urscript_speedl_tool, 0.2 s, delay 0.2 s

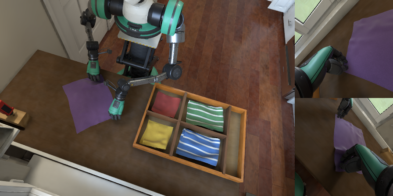R -258 1019 688, 0 100 0, 1 0 -100, 6, tips 15 37 125, 21 57 125, 4 57 125, -13 58 121, -27 60 109. L -126 1019 430, 0 100 0, 41 0 91, 5, tips 15 -37 124, 21 -56 125, 4 -58 125, -13 -58 122, -28 -60 109. Base. Camera 1764, 6 88 47, 100 -7 0

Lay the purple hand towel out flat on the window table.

speedl(in_tool([0.066, 0.020, -0.004, 0.00, -0.01, 0.21]), a=5) # right
rq_move(237) # right
set_thumb([0.000, 0.000, 0.000]) # right
set_index([0.000, 0.000, 0.000]) # right
set_middle([0.000, 0.000, 0.000]) # right
set_ring([0.000, 0.000, 0.000]) # right
set_little([0.000, 0.000, 0.000]) # right
speedl(in_tool([-0.030, -0.030, 0.000, -0.01, 0.00, 0.23]), a=5) # left
rq_move(235) # left
set_thumb([0.003, 0.005, 0.000]) # left
set_index([0.000, 0.000, 0.000]) # left
set_middle([0.000, 0.000, 0.000]) # left
set_ring([0.000, 0.000, 0.000]) # left
set_little([0.000, 0.000, 0.000]) # left
set_base([0.000, 0.000, 0.00])
